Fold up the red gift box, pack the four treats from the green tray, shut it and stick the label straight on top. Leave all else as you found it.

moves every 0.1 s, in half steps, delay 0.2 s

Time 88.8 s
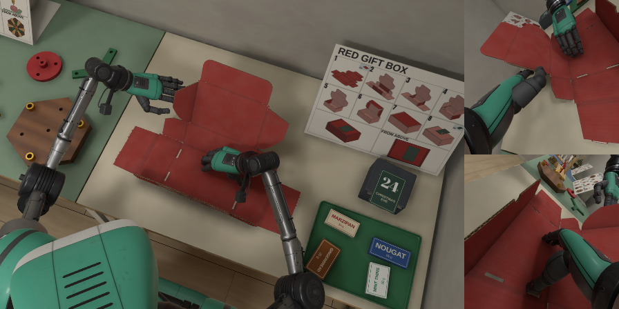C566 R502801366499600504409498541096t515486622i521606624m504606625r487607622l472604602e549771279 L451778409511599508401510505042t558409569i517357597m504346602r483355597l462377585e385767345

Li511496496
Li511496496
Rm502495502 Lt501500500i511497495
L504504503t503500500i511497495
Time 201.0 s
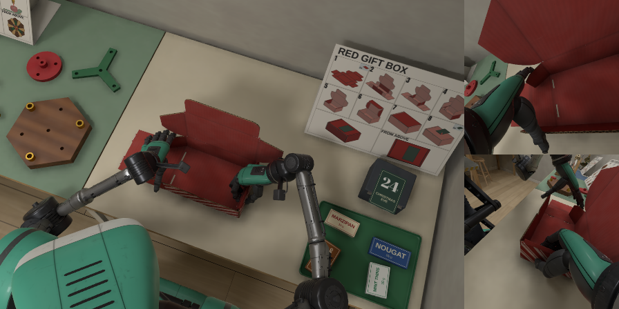C566 R517796346486593466407499537011t516536622i519561625m503563625r488564621l473563609e559761274 L462791368509599491494491401096t495526613i527359599m504346601r483355598l461377585e386786328

Lt501504497i499501501
Lt502505497i499499499m500500499
Lt502505497i499497496
R502502500 Lt501501500i500496495m500500499
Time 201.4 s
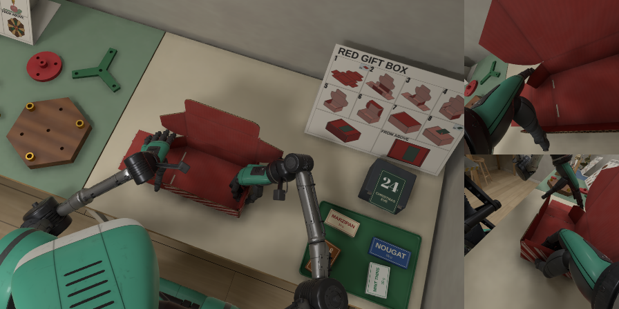C566 R517796346486593466407499536011t516536622i519561625m503563625r488564621l473563609e559761274 L462791368509599491494492401096t496527613i526359599m504346602r483355598l461377585e386786328

R502500500 Lt497498501i500497496
R504498499t500521492m501491496l500499500 Lt498498501i501499498m500500501
R500500500500500500500 Li502502502
Lt500502499i502505505
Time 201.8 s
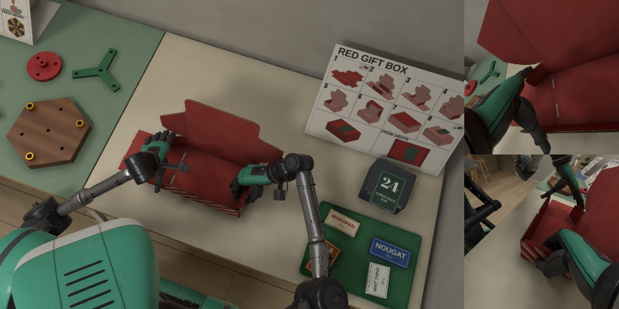C566 R517796346486593466407499536010t516537622i519561625m503563625r488563621l473563609e559761274 L462792368509599490494491401096t497527613i526354593m504346601r483355598l461377585e386786328

Li501507508
Rl500498500 Li500506507m500499499
Lt500502499i500504505
Li499504505
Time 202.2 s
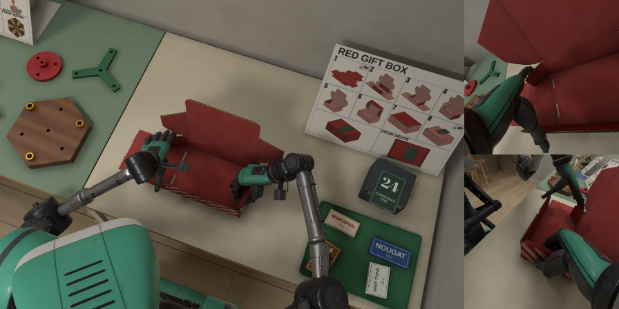C566 R517796346486593466407500536010t516536622i519560625m504562625r488563620l473562609e559761275 L463791368509599490494491401096t496526613i528358598m504346602r483355598l461377585e386786328

Li498503504m500499498
Li497502502
Li497499499m500498498
R500500500502500500500 Li498497497m500496495
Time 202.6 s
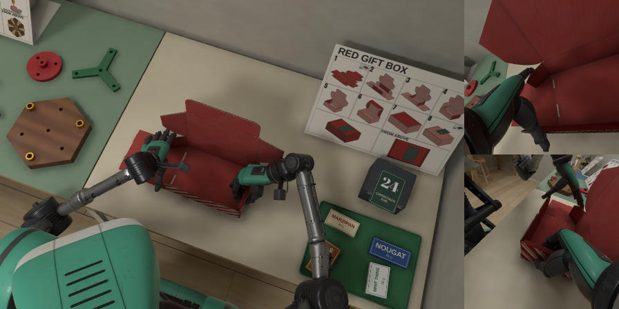C566 R517796346486593466407500536010t516536622i519560625m504562624r488563620l473561609e559761275 L463791368509599491494492401096t496525614i527359600m504346602r483355598l461377585e386786328

Lt501504498i500496495m500497496
R502498500502500502500i501481492l500498499 Lt502505497i502497496m500501500
Lt504505497i504497495
Lt502503498i505497495m500503503
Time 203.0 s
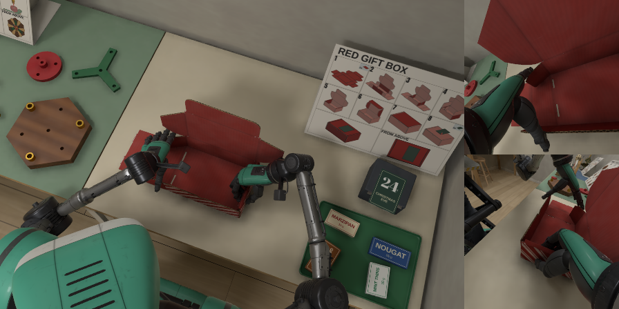C566 R517796346486593467407499536010t516536622i519560625m504562624r488563620l473561609e559761274 L463791368509599491493491401096t497526614i525355595m504344598r483355598l461377585e386786328

Lt499500500i505497495
Lt495497501i504497495
Lt493497500i501496494
R500498500 Lt497499500i498496494
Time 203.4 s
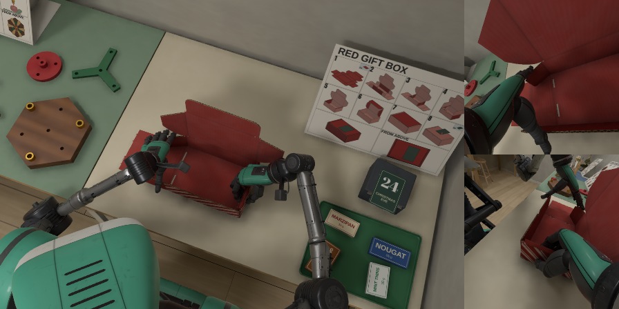C566 R517796346486593467407498536010t516536622i520560625m504561624r488563620l473561609e559761274 L462792368509599490494491401096t498529612i529353593m504347602r483355598l461377585e386786328

Lt501500500i495497495
R502496498 Li497502503
Li499503505
hold
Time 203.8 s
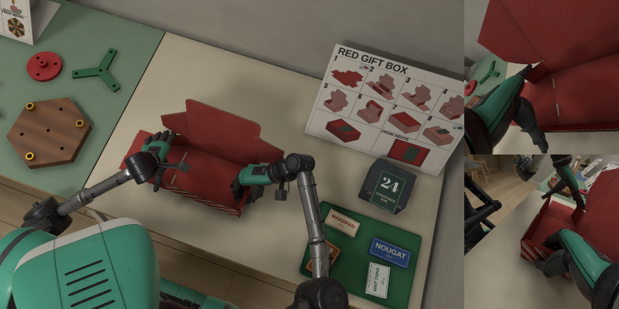C566 R518795346486593467407498536010t516536622i520560625m504561624r488563620l473561609e559761274 L463792368509599490494491401096t495527612i527350588m504347602r483355598l461377585e386786328

Li501501501
Li502500500
R498502500 Lt496499499
R498506500t500520492l500499500 Lt494498499i501502503
R500512500 Lt495499499i500502503
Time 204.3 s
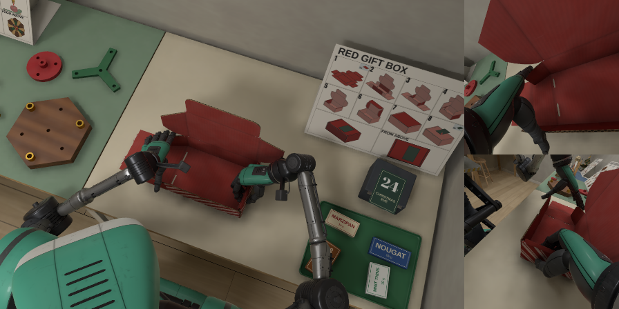C566 R518795346486593467407498536010t516536622i520560625m504561624r488562620l473561609e559761274 L463792368509599490494491401096t496528612i528352592m504347602r483355598l461377585e386786328

R500514500 Lt501501500i499501501
R500500500 L500500500t504502501i498500499
R500498500 Lt505501501i498498496
Li498496494
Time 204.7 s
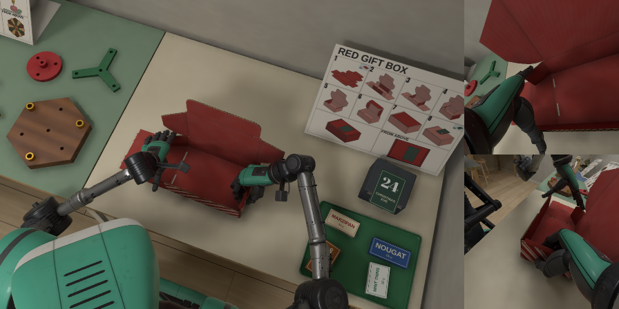C566 R518796346485593467407498536009t516537622i520560625m504561624r488562620l473560609e559761274 L462791368509599491494491401096t492527611i528354593m504347602r483355598l461377585e386786328

hold
Li500496494
Li501499499
Rt498512496i500485494m500496499 Li501502503
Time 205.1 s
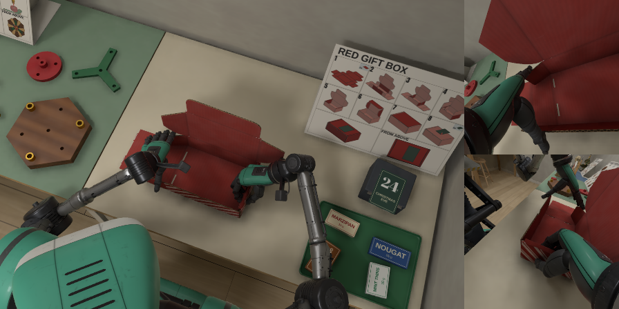C566 R518796346486593467407498536009t516537622i520560625m504561624r488562620l473560609e559761274 L463792368509599490493491401096t496528612i526351590m504347602r483355598l461377585e386786328

Rt498510497i500486495r500500501 Li501504506
R500502500i500486494 Li500504506
R500506500500502498500t498514496i500484494m500494498 Li500504505
R500512498t499516495i499483494r500498500 Li501502503
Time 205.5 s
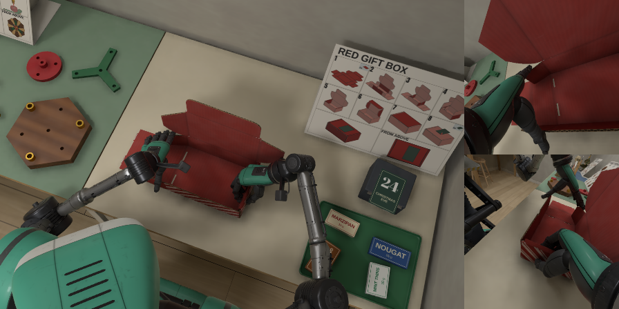C566 R518796346486593467407498536010t516536623i521560625m504561625r488562621l473560609e559761274 L462791368509599490494491401096t496528612i527352592m504347602r483355598l461377585e386786328

R500518498t499519493i499483493m500493497
R500522498500500500500t500522491i498482492r500497499l500499500 Li501502502
R500524500t500524491i499482492r500497499 Li501500499
R500526500t503527487i499486494m501495498 Li501499498
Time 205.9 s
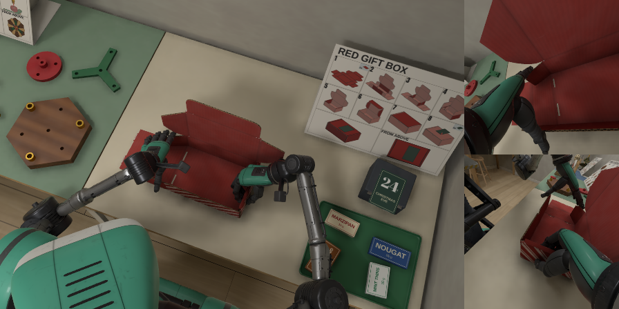C566 R518796346486593467407499537007t516536623i521557624m504558624r488560621l473560609e559762274 L462791368509599491494491401096t496528612i527354594m504347602r483355598l461377585e386786328

R500528500t503526488i501487495l500499500 Li501501501
R500528500 Li500505505
R498528500 Li498509510
Li498508509
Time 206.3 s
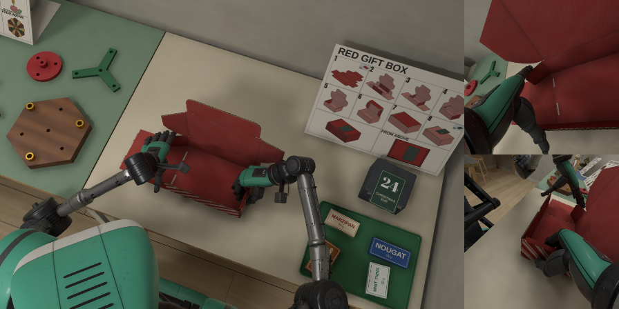C566 R518797346486594468407499537003t517538622i521556624m505557623r488558620l473559609e559762274 L462791368509599490494491401096t496528612i528354593m504347602r483355598l461377585e386786328

Li497504506
Li497504505
Li498501502
Li499500500
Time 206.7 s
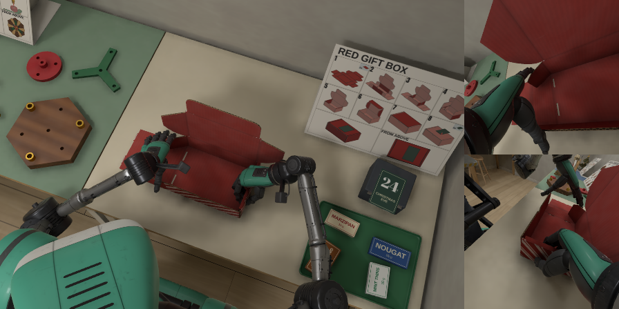C566 R518797346486594468407498537003t518539622i522556624m505557623r488558620l473558609e559762274 L463791368509599491494491401096t496528612i526358599m504347602r483355598l461377585e386786328

R496530497 Li501498497
R498532498 Li503496495
Li504496495
R498532498 Li505496495
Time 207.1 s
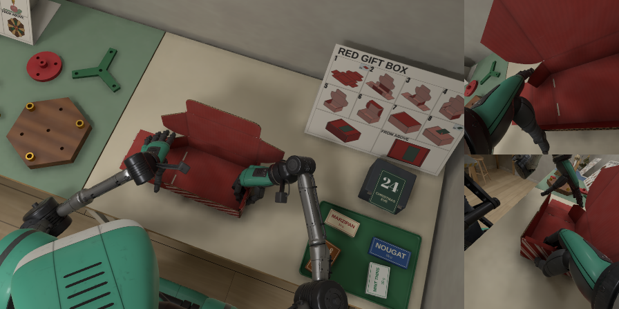C566 R518798346486594468407498537003t518539622i522556624m505557623r488558620l473558609e559762274 L462791368509599491493492401096t496528612i525357598m504347602r483355598l461377585e386786328

R498534498 Li504497495
R499534496 Li502497495
Li499496494
R499534496 Li496496494
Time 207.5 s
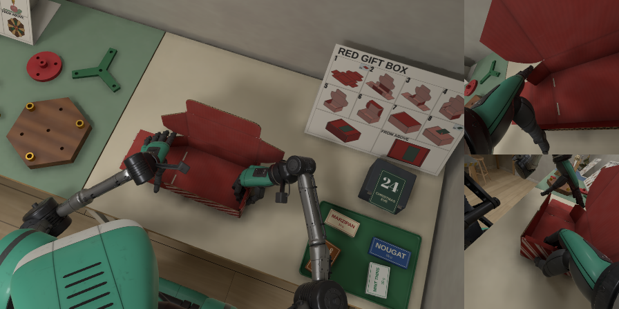C566 R518798346486594468407498537003t519539622i522557624m505558623r488558620l473558609e559762274 L462791368509599491494491401096t496528612i530353592m504347602r483355598l461377585e386786328

Li495498497
R499534496 Li498503504
Li500505507
R499536496 Li501506508
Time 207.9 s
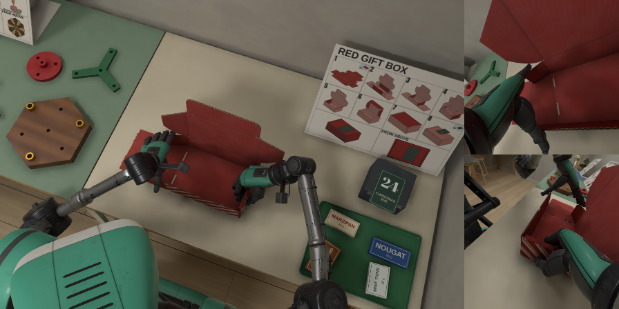C566 R518798346486594468407498537003t519539622i522557624m505558623r488558620l473558609e559762273 L462791368509599490494491401096t496528612i526350588m504347602r483355598l461377585e386786328

Li501506508
Li501509510
Li501510511
Li501509509
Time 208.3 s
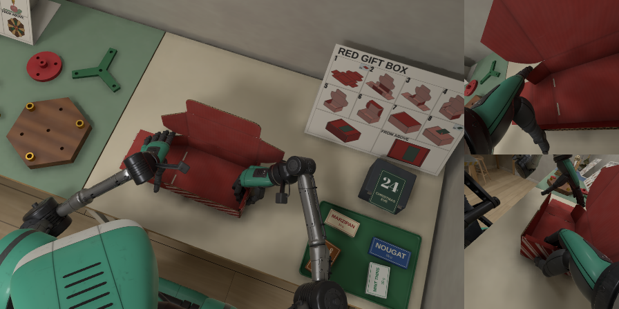C566 R518798346486594469407498537003t519539622i522557624m505558623r488558620l473558609e559762273 L462791368509599491494491401096t496528612i526355595m504347602r483355598l461377585e386786328

hold
Li500501501
Li500496496
Li499492491
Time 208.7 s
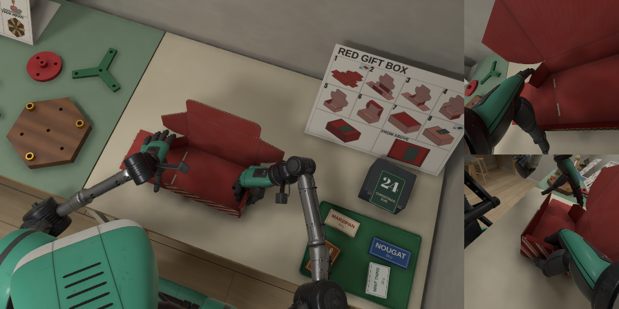C566 R518798346486594469407498537003t519539622i522557624m505558623r488558620l473558609e559762273 L462791368509599491494492401096t496528612i527362602m504347602r483355598l461377585e386786328

Li499492490
Li499493491
Li499497496
Li500503503
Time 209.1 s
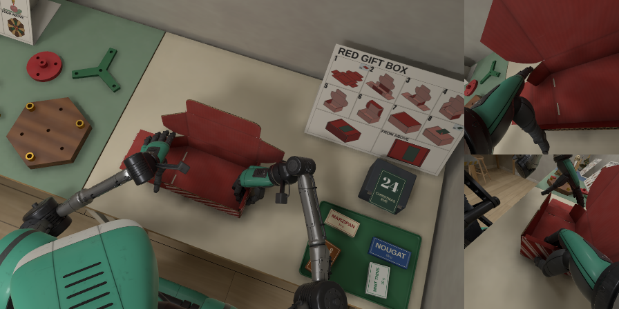C566 R518798346486594469407498537003t519539622i522557624m505558623r488558620l473558609e559762273 L462791368509599491494491401096t496528612i526353592m504347602r483355598l461377585e386786328

Rt499521491i498487495m500496499 Li501504506
Rt499517493i498489496m500497499 Li501505506
R499530496t498514495i498491497m500498500r500500501 Li501507509
Rt498512496i499492497r500501501 Li502508509
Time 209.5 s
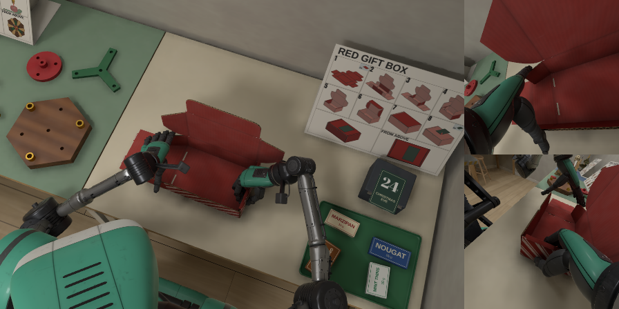C566 R518798346486594469407498537003t519539622i522557624m505558623r488558620l473558609e559762273 L462791368509599491494491401096t496528612i526353593m504347602r483355598l461377585e386786328

Rt498510497i499493498m500499500 Li502510510
Rt498510497r500499500 Li502507507
R501526496t498509497i499494498 Li501504504
R501528496t498509497 Li500499499
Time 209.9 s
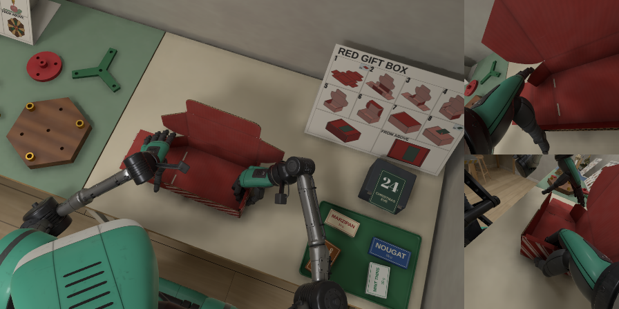C566 R518799346486594469407498536005t519538622i521557624m505558624r488559621l472558609e559762273 L462791368509599491494492401096t496528612i528360600m504347602r483355598l461377585e386786328

Rt498508497i500495498 Li498495495
R501528496 Li497493491
Li497493490
R501528496t498508498m499500500 Li498495493
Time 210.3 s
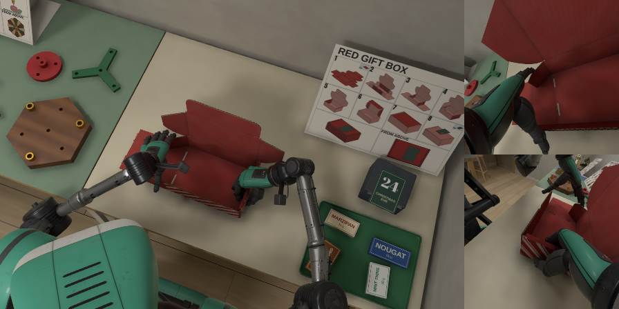C566 R518799346487595470407499536005t519537622i521557624m505558624r488558621l472558609e559762273 L462791368509599491494491401096t496528612i527357597m504347602r483355598l461377585e386786328

Li500499500
R501528496 Li501504505
Li502505507
Li502506507
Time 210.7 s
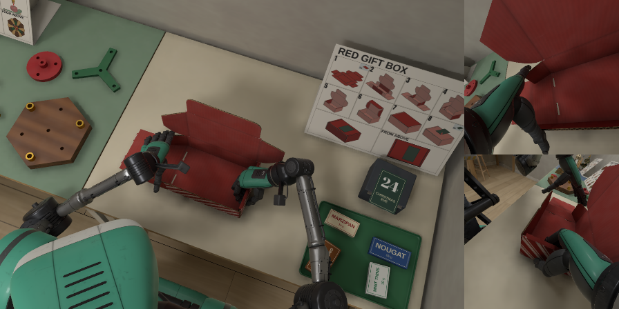C566 R518800346487595471407499536006t519537623i521557624m504558624r488558621l472558609e559763273 L462791368509599490493491401096t496528612i525351590m504347602r483355598l461377585e386786328

R503528494 Li503508509
Li504510510
Li504509509
Li502505505
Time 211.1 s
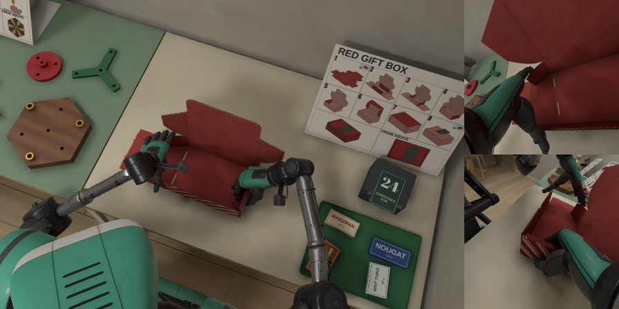C566 R518800346487595471407499536006t518537623i521557624m504558624r488558621l472558609e559763273 L462791368509599491494491401096t496528612i527358598m504347602r483355598l461377585e386786328

Li500501501
Li497497498
Rt498510497 Li495495495
R501528494487502504500t498511496i500495498m500499500 Li493494493
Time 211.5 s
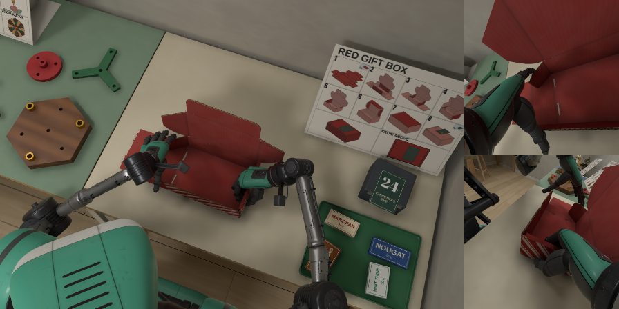C566 R518800346487595471407499536006t518537623i521557624m504558624r488558621l472558609e559763273 L462791368509599491494492401096t496528612i529361601m504347602r483355598l461377585e386786328

R501528494483502505500t498512496i500493498m501498500 Li494494492
R501528492479502506500 Li497496494
R500530490478502508500 Li503500499
R500530490476502508500 Li506502503
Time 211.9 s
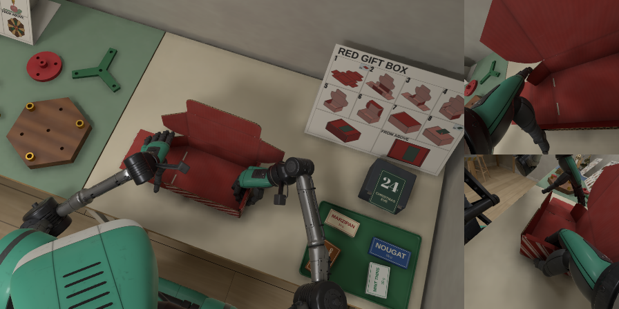C566 R518800346487594469407499536005t518537623i521556624m504557624r488557620l472558609e559763274 L462791368509599491493491401096t496528612i522353592m504347602r483355598l461377585e386786328

R500530490474502508500i499494498 Li506505507
R500532490 Li507507508
R502536490 Li506510511
Li505510510
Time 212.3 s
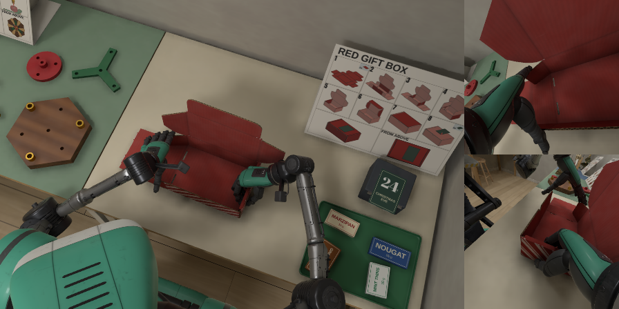C566 R518799346485592465407499536006t515536623i521556624m505557624r488557621l472558609e558763275 L462791368509599491494491401096t496528612i527354594m504347602r483355598l461377585e386786328

Li501508508
Li497504504
Li493498498
Li491494493
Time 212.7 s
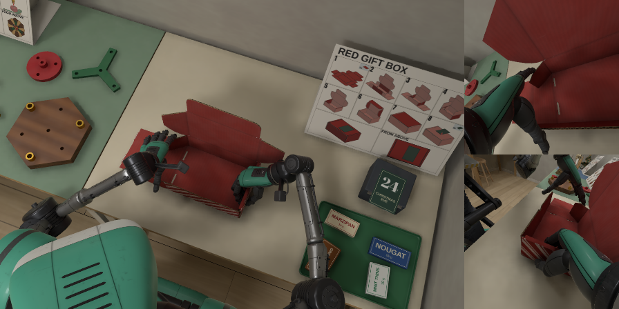C566 R518799346486593465407499536006t515536623i521556624m505557624r488557621l472558609e558763275 L462791368509599491494492401096t496528612i530362602m504347602r483355598l461377585e386786328

Li490491489
Li494492488
Li500494491
Li507500500
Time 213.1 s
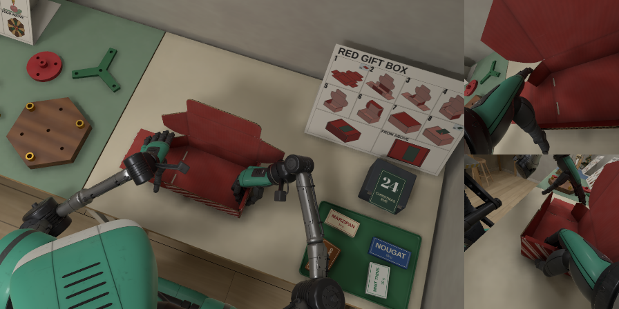C566 R518799346486593465407499536006t515536623i521556624m505557624r488557621l472558609e558763275 L462791368509599491493491401096t496528612i520354593m504347602r483355598l461377585e386786328

Li507504506
Li505505508
Li502505507
Li503505507
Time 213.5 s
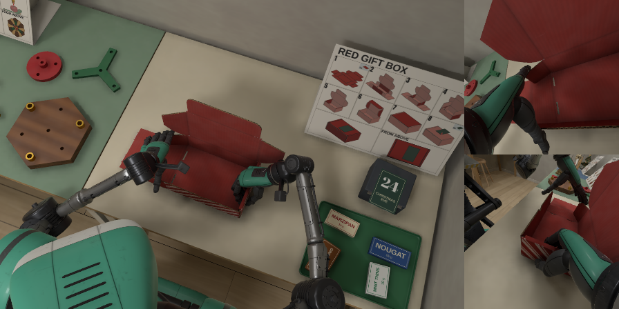C566 R518799346485593465407499536006t515536623i521556624m505557624r488557621l472558609e558763275 L462791368509599491494491401096t496528612i525353591m504347602r483355598l461377585e386786328

Li504507508
Li504509509
R502534490480504509500
Li501506506
